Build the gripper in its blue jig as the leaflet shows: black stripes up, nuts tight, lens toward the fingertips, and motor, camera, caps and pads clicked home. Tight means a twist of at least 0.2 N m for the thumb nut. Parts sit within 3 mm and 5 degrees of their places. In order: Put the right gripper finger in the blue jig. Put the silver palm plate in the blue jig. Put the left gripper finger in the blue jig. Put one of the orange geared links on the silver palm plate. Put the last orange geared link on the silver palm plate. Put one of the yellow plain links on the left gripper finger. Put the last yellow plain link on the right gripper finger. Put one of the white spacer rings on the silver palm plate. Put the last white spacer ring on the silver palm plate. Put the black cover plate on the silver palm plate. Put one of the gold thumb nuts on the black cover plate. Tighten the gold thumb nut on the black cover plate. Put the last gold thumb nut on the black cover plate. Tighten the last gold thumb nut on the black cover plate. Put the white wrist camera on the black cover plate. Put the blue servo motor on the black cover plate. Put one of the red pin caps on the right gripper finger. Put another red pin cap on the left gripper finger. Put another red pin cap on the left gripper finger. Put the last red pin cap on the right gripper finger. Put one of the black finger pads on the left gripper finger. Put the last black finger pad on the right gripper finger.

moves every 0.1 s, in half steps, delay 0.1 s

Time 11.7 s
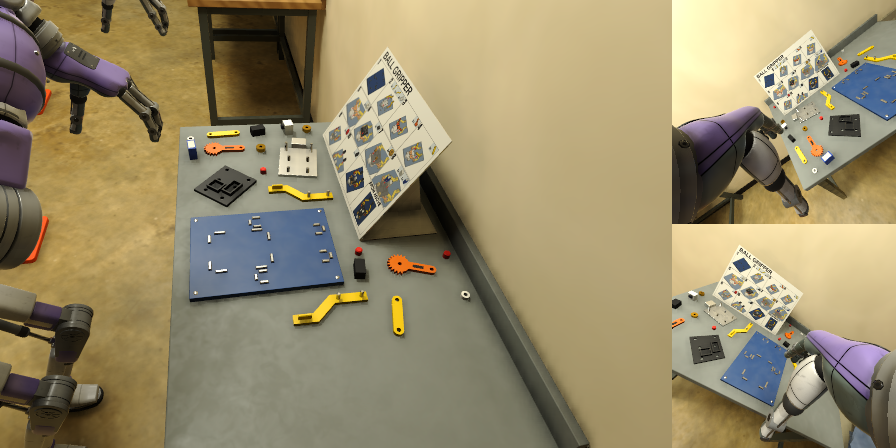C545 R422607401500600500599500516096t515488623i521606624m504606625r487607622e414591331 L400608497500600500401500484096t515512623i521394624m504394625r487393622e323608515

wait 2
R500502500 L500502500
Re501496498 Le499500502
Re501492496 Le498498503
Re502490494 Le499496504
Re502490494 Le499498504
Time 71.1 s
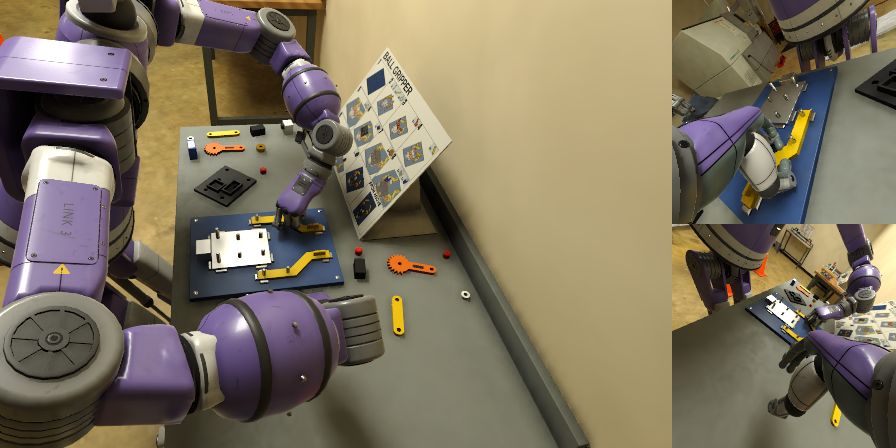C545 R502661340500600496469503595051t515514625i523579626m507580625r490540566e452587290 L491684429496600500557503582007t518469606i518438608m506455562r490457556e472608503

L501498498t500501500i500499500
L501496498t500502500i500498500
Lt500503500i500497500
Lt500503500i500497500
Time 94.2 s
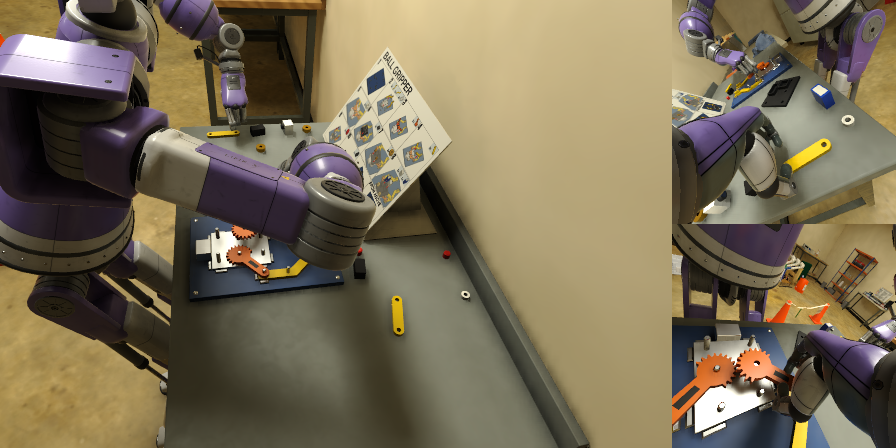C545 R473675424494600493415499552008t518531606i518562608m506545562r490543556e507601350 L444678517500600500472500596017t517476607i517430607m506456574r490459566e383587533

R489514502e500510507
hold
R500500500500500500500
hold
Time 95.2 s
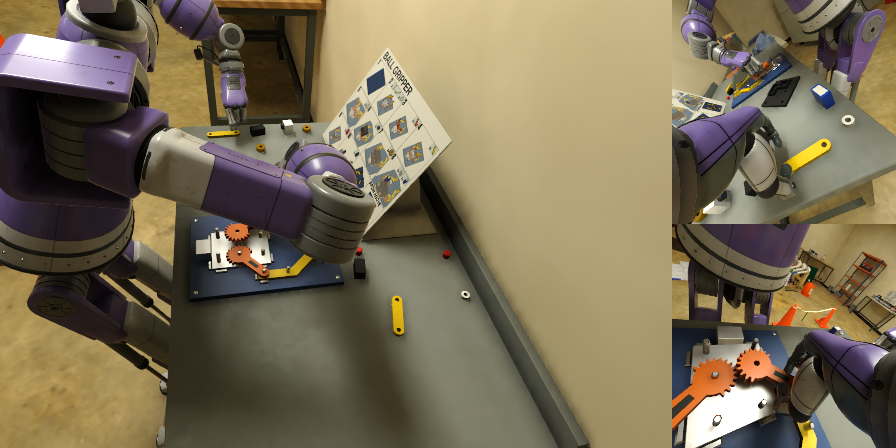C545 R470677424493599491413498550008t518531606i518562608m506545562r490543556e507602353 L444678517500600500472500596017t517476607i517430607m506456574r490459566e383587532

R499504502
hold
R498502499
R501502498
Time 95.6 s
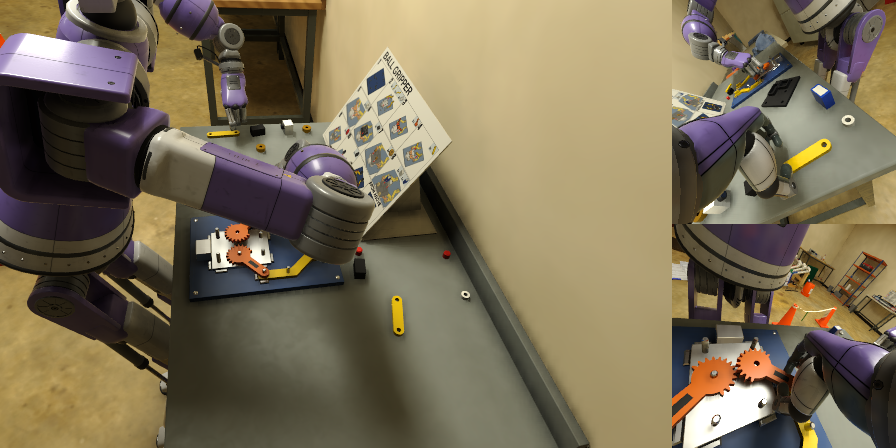C545 R470678424493599491413498550008t518531606i518562608m506545562r490543556e507603353 L444678517500600500472500596017t517476607i517430607m506456574r490459566e383587532

hold
R502502501
R502502501
R500504500
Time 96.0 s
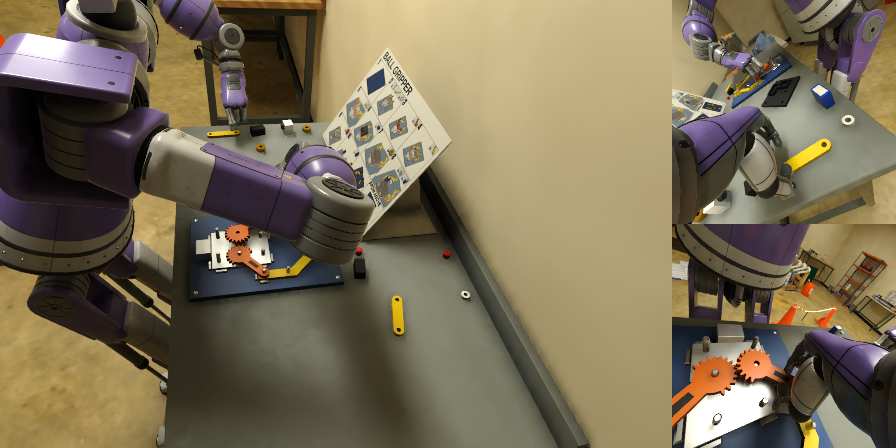C545 R470679424493599491413498550008t518531606i518562608m506545562r490543556e507603353 L444678517500600500472500596017t517476607i517430607m506456574r490459566e383587532

hold
R499502502
hold
R500500500t502508497i502490495
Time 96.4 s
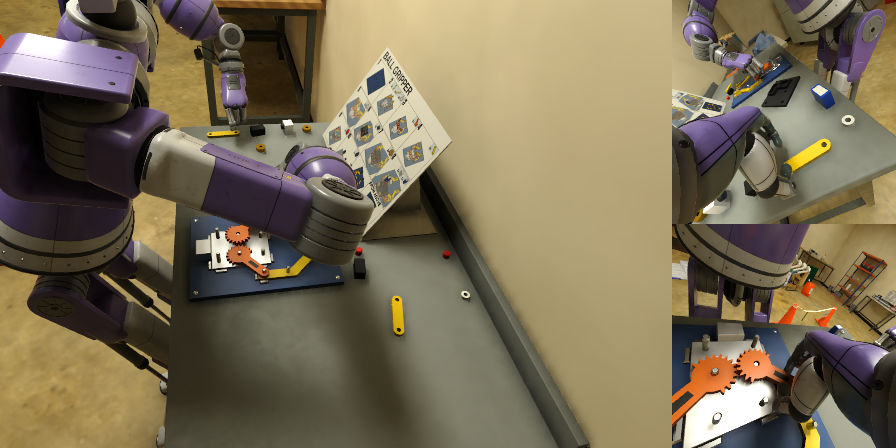C545 R470679424493599491413498550008t518531606i518562608m506545562r490543556e507604353 L444678517500600500472500596017t517476607i517430607m506456574r490459566e383587532

hold
hold
R500506500
R500512500
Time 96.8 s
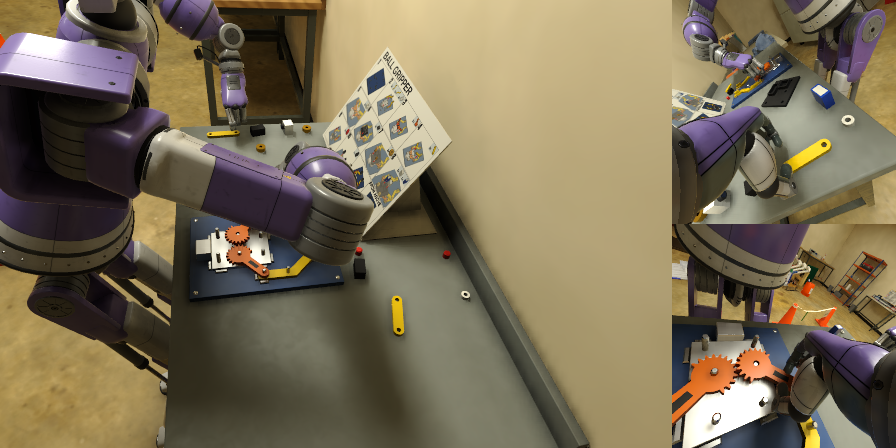C545 R470679424493599491413498550008t518531607i518562608m506545562r490543556e507604353 L444678517500600500472500596017t517476607i517430607m506456574r490459566e383587532

R498514499
R498508499
R498504499
hold
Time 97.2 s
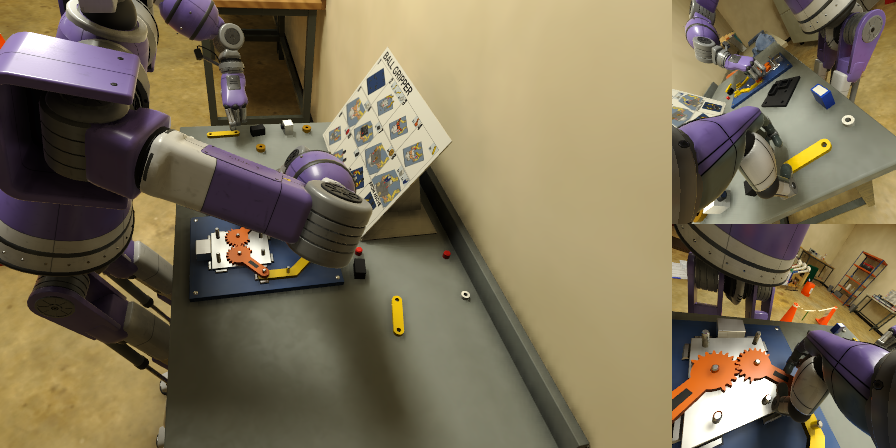C545 R470682424493599491413498550008t519531607i519562608m506545562r490543556e507605353 L444678517500600500472500596017t517476607i517430607m506456574r490459566e383587532

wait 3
R500500500t500504498i500495498
R500498500t501500500i500499500
R502498501t500499500i500501500
R502498501t500498500i500502500
Rt500497501i500502500
Rt500496501i500503500
Rt499495500i499505499m500499504r500499504
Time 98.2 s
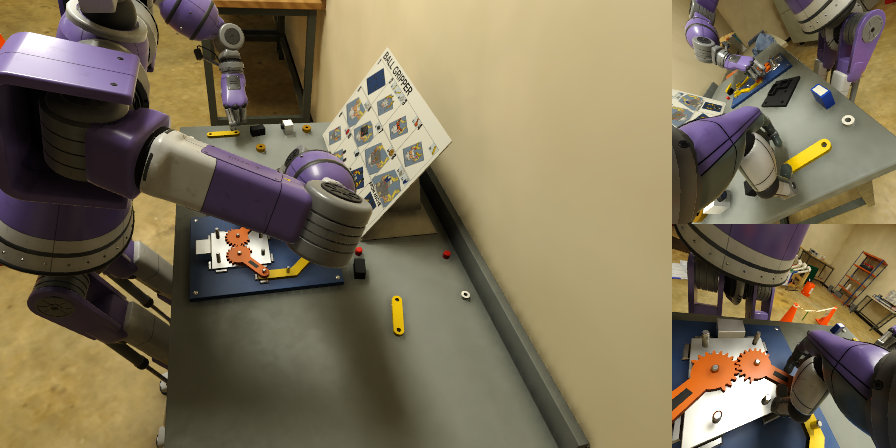C545 R470681424493599491413498550012t519528607i518564608m506545562r490543556e507605353 L444678517500600500472500596017t517476607i517430607m506456574r490459566e383587532

Rt499497499m500498507r500497506
Ri499503500m500499508r500498508
R501498498m500499507
R509486494500506500500m500500505r500500504
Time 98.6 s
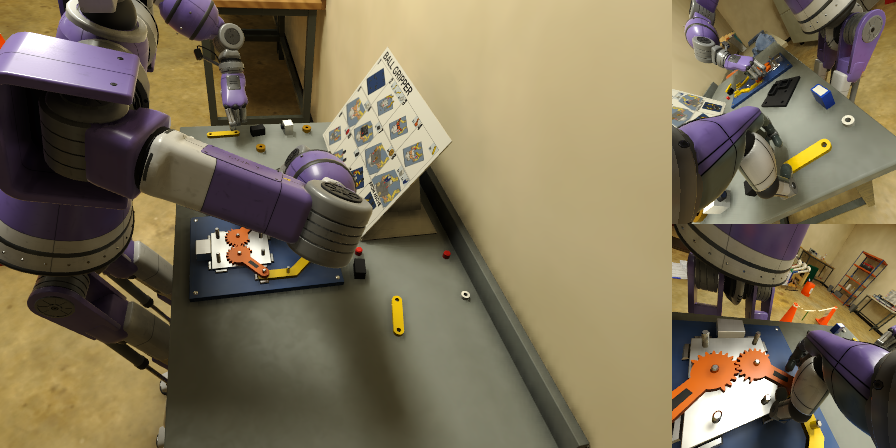C545 R470681424493599491413498550017t518525607i517569607m506544569r490540562e507605353 L444678517500600500472500596017t517476607i517430607m506456574r490459566e383587532

R518474488500516500500
R536474476501534498500
R551480464503550499500m500500501e482472416
R562488455503560499500
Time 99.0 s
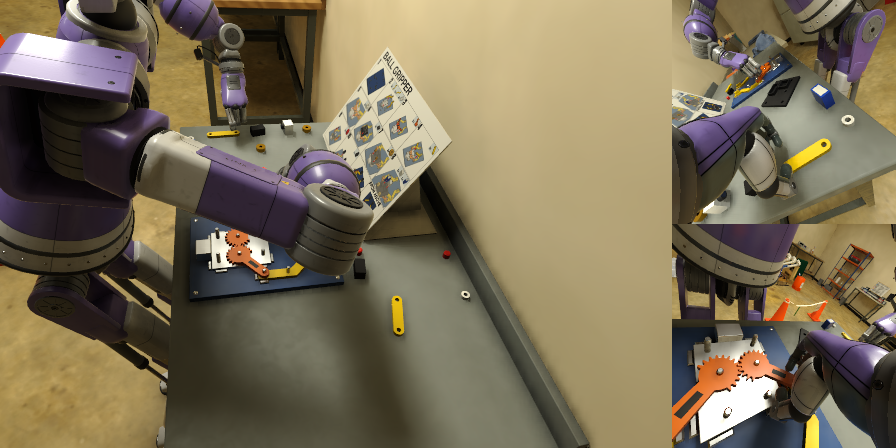C545 R476677421492599493424499565017t518525607i517569608m506543574r490540565e505600341 L444678517500600500472500596017t517476607i517430607m506456574r490459566e383587532

R570492446501568498500
R571496442501570496500
R571498442501572496500e451476416
R570498443499570497500e453474430
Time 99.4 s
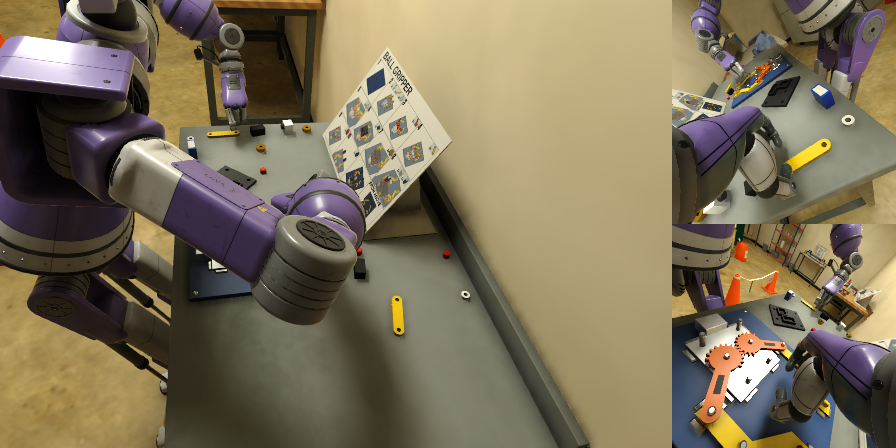C545 R491675409492600498466499594017t518525607i517569608m506543574r490540566e495595320 L444678517500600500472500596017t517476607i517430607m506456574r490459566e383587532

R571498444499570497500
R571500444499570497500
R573498445499570497500
R574498444498572496500
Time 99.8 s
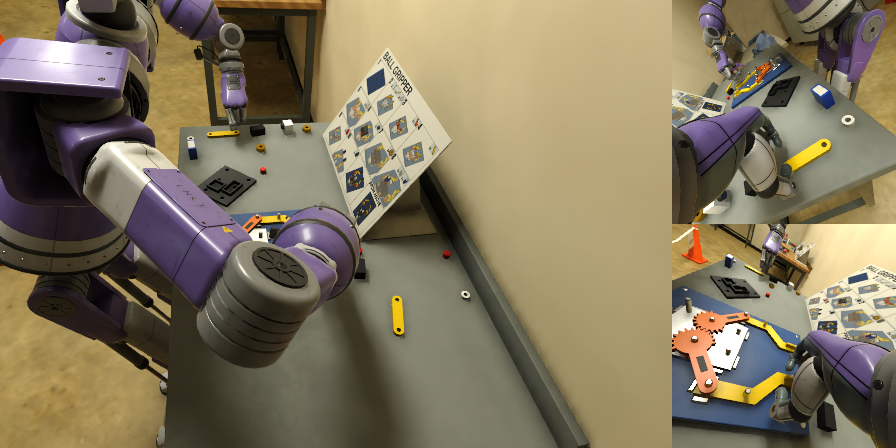C545 R505675399493600502512499599017t518525607i517569608m506543574r490540566e488593311 L444678517500600500472500596017t517476607i517430607m506456574r490459566e383587533

R569500448498568496500
R568500449498568496500
R570500450497572498500
R571502449497572498500
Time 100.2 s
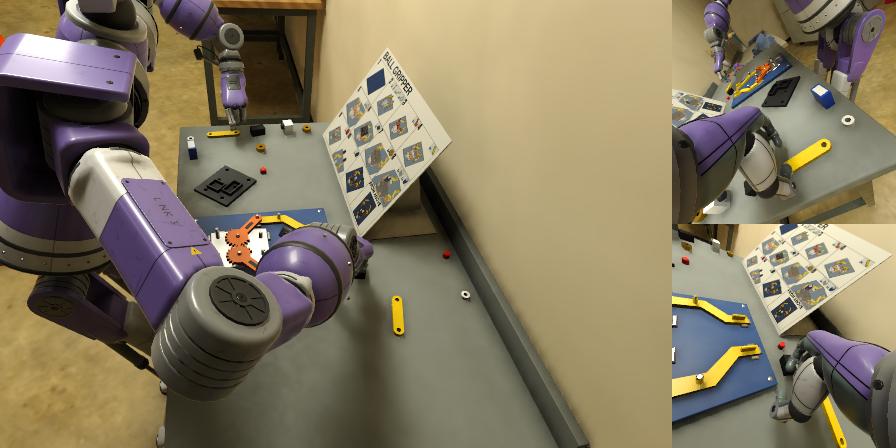C545 R520674387497600504561499579017t518525607i517569608m506543574r490540566e480595304 L444678517500600500472500596017t517476607i517430607m506456574r490459566e383587532

R572506447495572497500
R570504446495572497500e512510511
R568504449496570499500
R562504455496562499500
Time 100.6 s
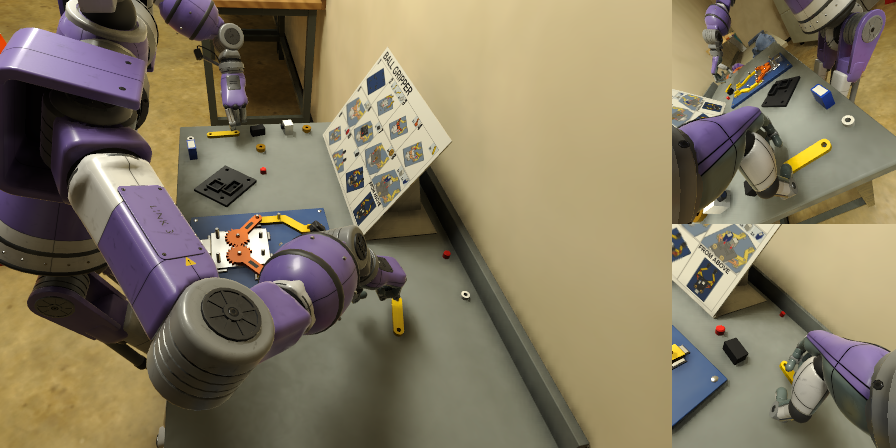C545 R538675374500600502595500530017t518525607i517569608m506543574r490540566e480598305 L444678517500600500472500596017t517476607i517430607m506456574r490459566e383587532

R549508463496550499500
R531514475497532501500
R515518488498518499500
R508512496498508499500
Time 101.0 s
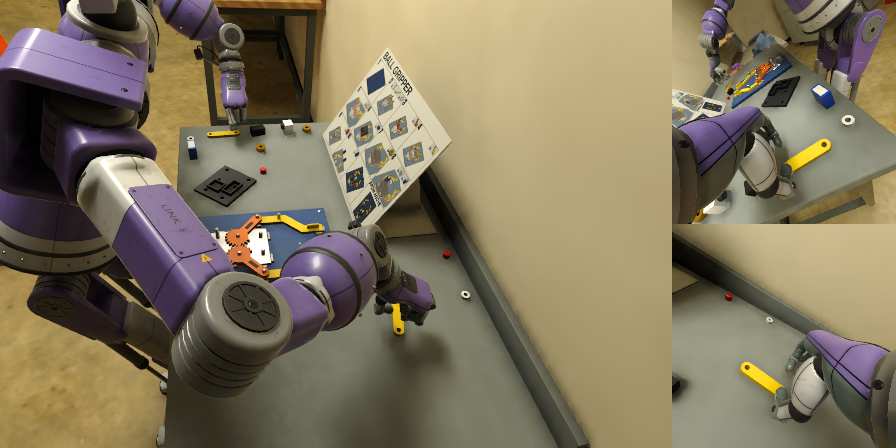C545 R547677367500600501600500498017t518525607i517569608m506543574r490540566e483601309 L444678517500600500472500596017t517476607i517430607m506456574r490459566e383587532

hold
hold
hold
hold
R499516502
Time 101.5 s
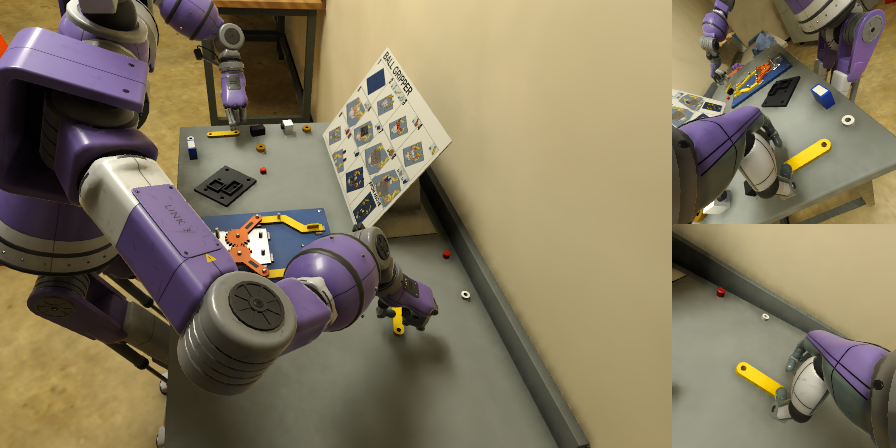C545 R548678367500600500600500496017t518525607i517569608m506543574r490540566e484602309 L444678517500600500472500596017t517476607i517430607m506456574r490459566e383587532

R498532503500502500500
R497534501
R497526501500500500500
R500520500
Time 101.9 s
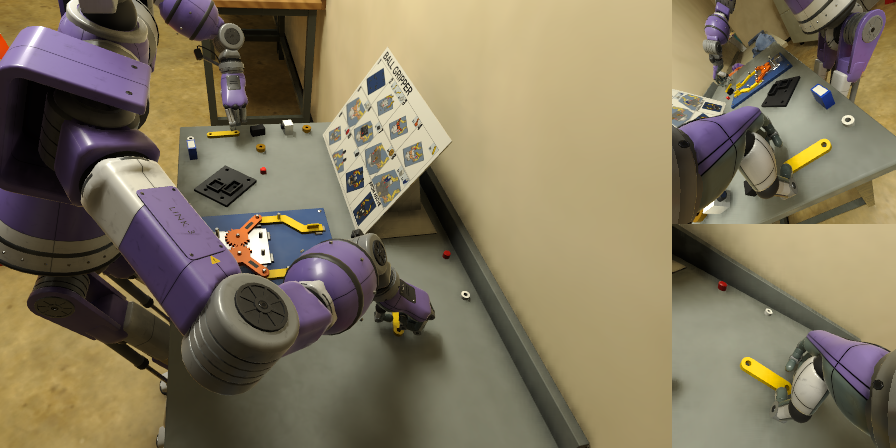C545 R547684367500600500600500495017t518525607i517569608m506543574r490540566e484605311 L444678517500600500472500596017t517476607i517430607m506456574r490459566e383587532

R502514501
R499508502
hold
R498502499
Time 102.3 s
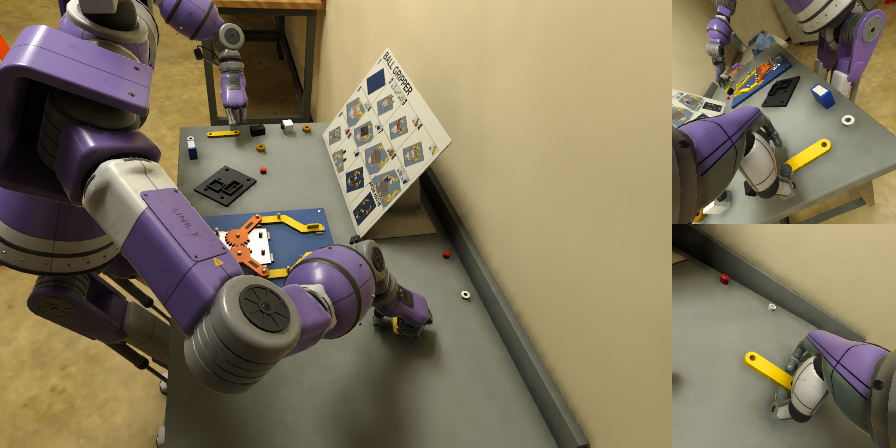C545 R547687367500600500600500495017t518525607i517569608m506543574r490540566e485606311 L444678517500600500472500596017t517476607i517430607m506456574r490459566e383587532

hold
hold
Rt500505500i501495500
hold
hold
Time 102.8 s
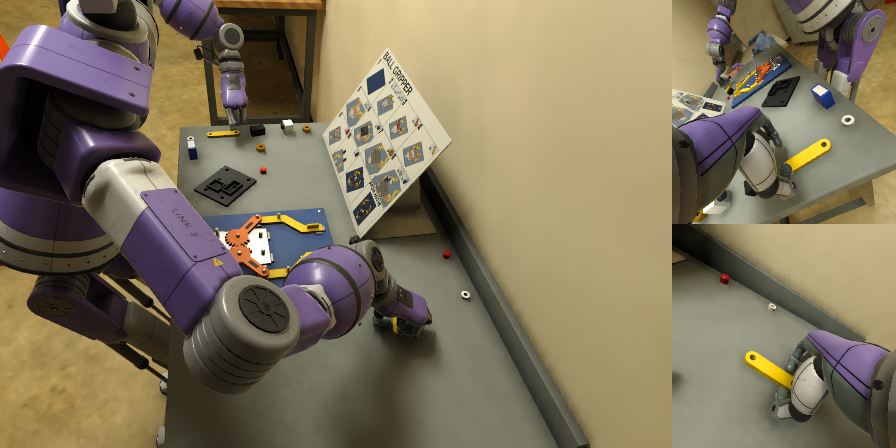C545 R547687367500600500600500495012t518528607i518566607m506543574r490540566e485606311 L444678517500600500472500596017t517476607i517430607m506456574r490459566e383587532

Rt500502500i500495501
hold
Rt500502500i500495500
Rt500500499i500499499
Rt500504497i501496497m500500498r500500498
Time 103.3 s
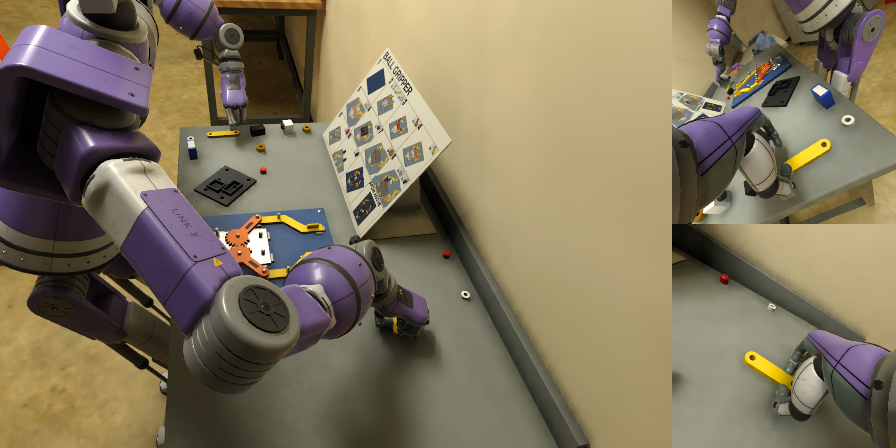C545 R547687367500600500600500495008t517529607i518562608m506543574r490540566e485606311 L444678517500600500472500596017t517476607i517430607m506456574r490459566e383587532

Rt501508496i502493496m500500497r500500497
Rm500500497
Rt501509497i502490496m500500497r500500497
Ri501490496m500500497r500500497
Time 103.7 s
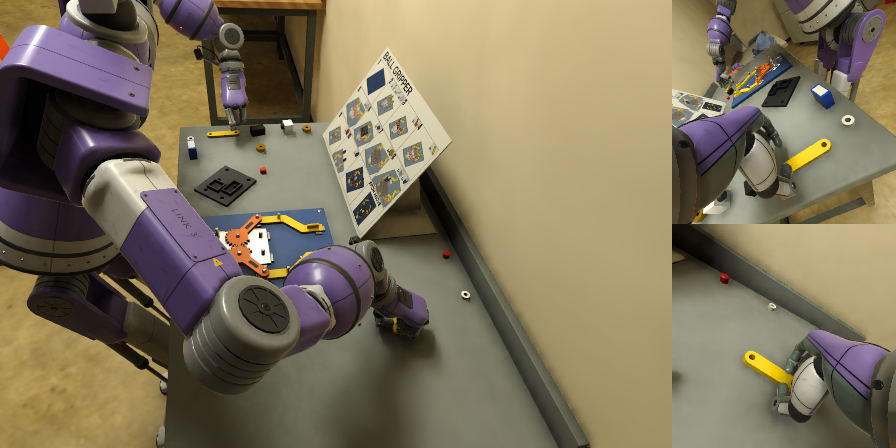C545 R547687367500600500600500495007t518531606i519562607m506543571r490540562e485606311 L444678517500600500472500596017t517476607i517430607m506456574r490459566e383587532

Rm500500497
R500500500m500500497r500501497
R500498500
R502492501m500500497r500501497
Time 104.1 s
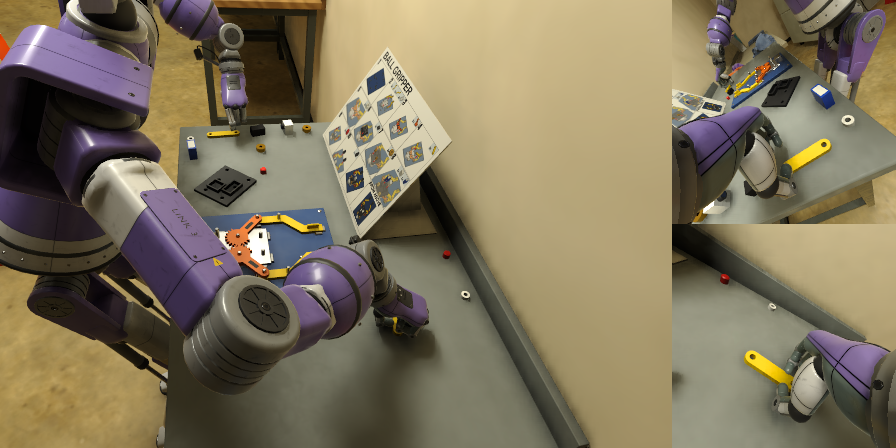C545 R547687367500600500600500495007t518531607i518561608m506543567r490541559e485606311 L444678517500600500472500596017t517476607i517430607m506456574r490459566e383587532

R503484499
R500478500m500500497r500501498e502484497
R500474500
R502478501
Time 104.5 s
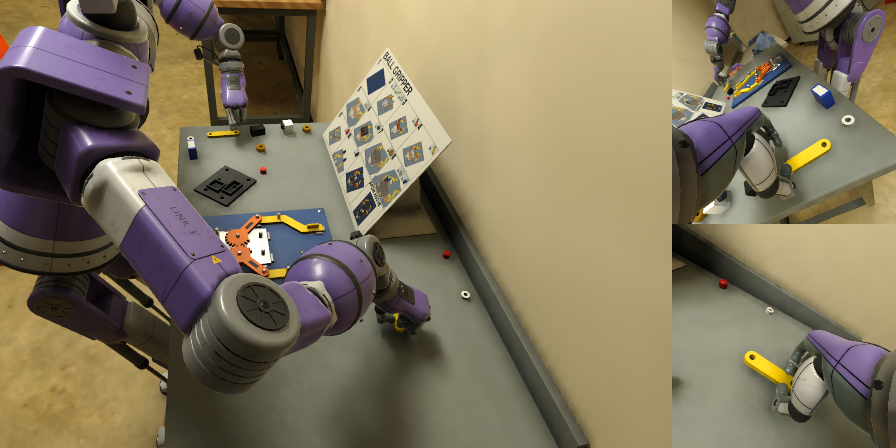C545 R547683367500600500600500495007t518531607i518561608m506544564r490542556e485604311 L444678517500600500472500596017t517476607i517430607m506456574r490459566e383587532

Rm500501499r500501499
hold
hold
R493488507500492500500
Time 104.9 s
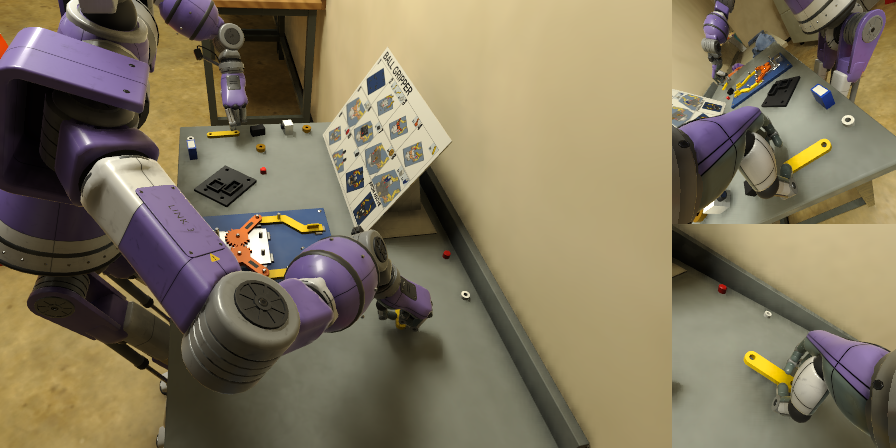C545 R547681367500600500600500495007t518531607i518561608m506544563r490543555e485602310 L444678517500600500472500596017t517476607i517430607m506456574r490459566e383587532

R484474516500482500500
R471474529500466500500
R458484541500450500500
R445490550500436500500
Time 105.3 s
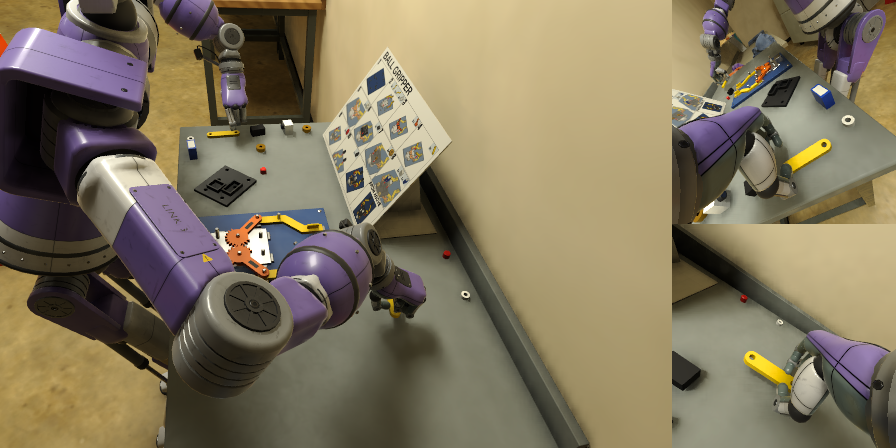C545 R541676373500600500598500520007t518531607i518561608m506544563r490543555e482600307 L444678517500600500472500596017t517476607i517430607m506456574r490459566e383587532

R440494553502432501500
R440496553502430501500e498482496
R441496555502428501500e508478503
R442494557502426501500e516478508
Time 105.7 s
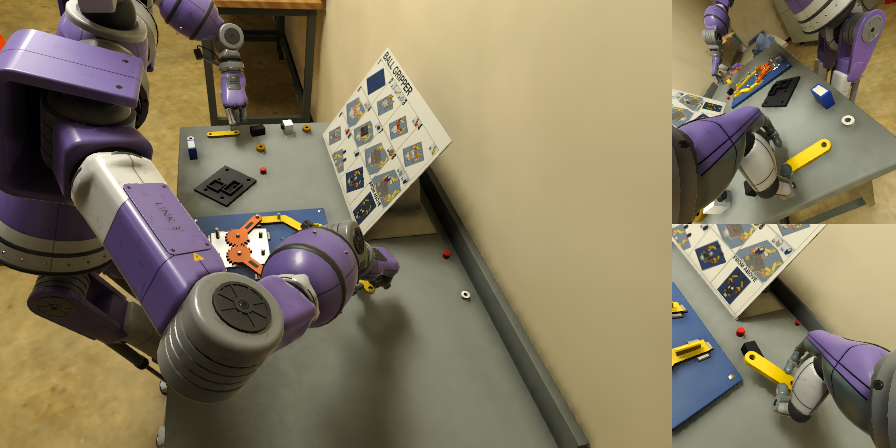C545 R529675383500600500578500562007t518531607i518561608m506544563r490543555e481598306 L444678517500600500472500596017t517476607i517430607m506456574r490459566e383587532

R440496556502430501500e525480517
R442496557502430501500
R441496559502428501500
R444496558501428503500
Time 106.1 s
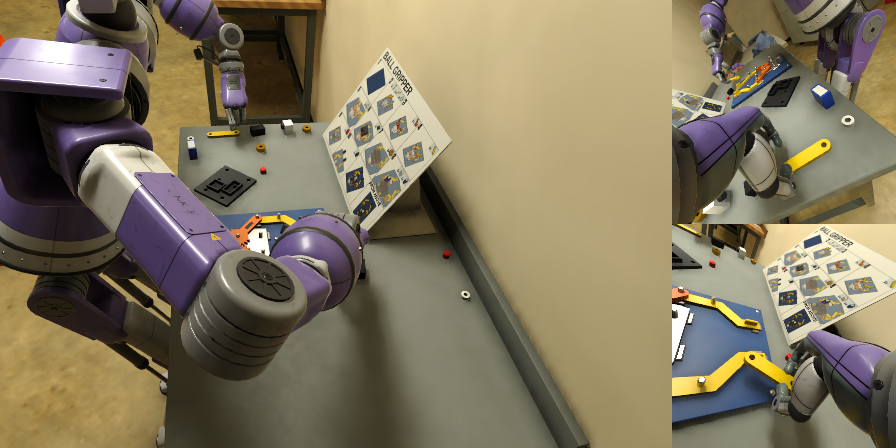C545 R515674397500600501528499596007t518531607i518561608m506544563r490543555e488592311 L444678517500600500472500596017t517476607i517430607m506456574r490459566e383587532

R445494560501428503500
R445496560501430503500
R441498559501428503500
R441498559502428501500
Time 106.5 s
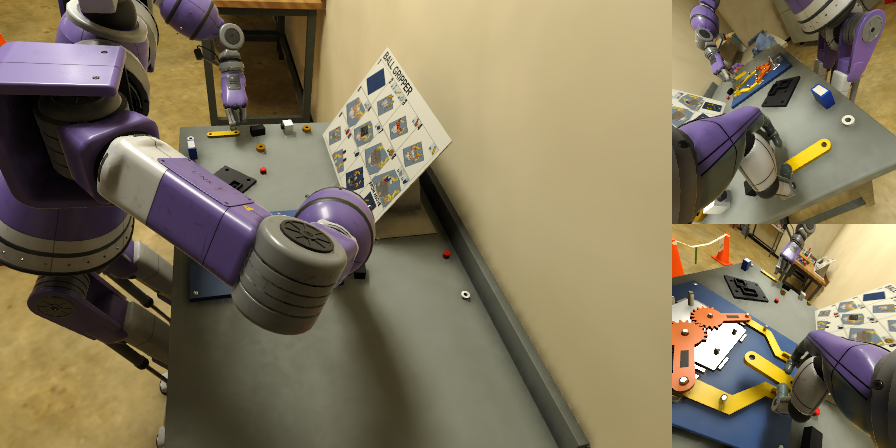C545 R504673409499600500480500598007t518531607i518561608m506544563r490543555e496591320 L444678517500600500472500596017t517476607i517430607m506456574r490459566e383587532

R444498558502428501500
R444498558500428500500e538518586
R445500557500432500500e536512594
R449502550499440502500
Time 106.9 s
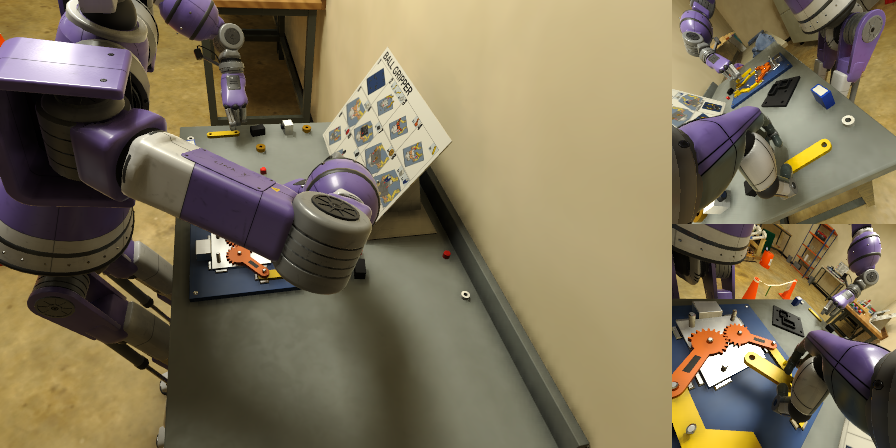C545 R491673421498600500432499574007t518531607i518561608m506544563r490543555e504596336 L444678517500600500472500596017t517476607i517430607m506456574r490459566e383587532

R456508540499448502500
R473514525502466501500
R486518514502484501500
R496512507500494500500
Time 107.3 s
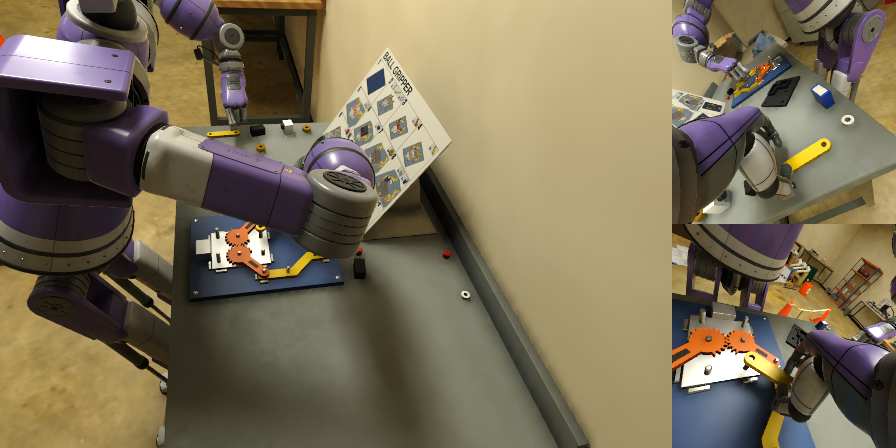C545 R483675429497600499412498547007t518531607i518561608m506544563r490543555e508600352 L444678517500600500472500596017t517476607i517430607m506456574r490459566e383587532

R499504502
hold
R500500500
hold
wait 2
